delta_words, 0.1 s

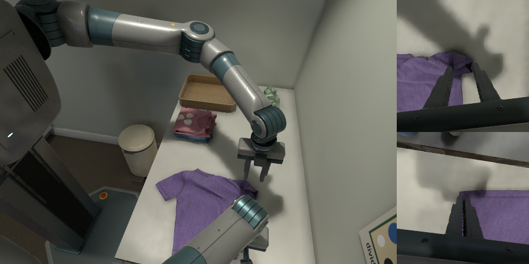R 103 744 195, 0 100 0, -98 0 20, 3. L 182 673 407, 4 100 0, 98 -4 -20, 41. Base. Camera 772, -1 74 67, 100 1 0

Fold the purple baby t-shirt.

R right 0 close 1 L left 16 down 18 near 7 tipleft 1 open 2 B500500500
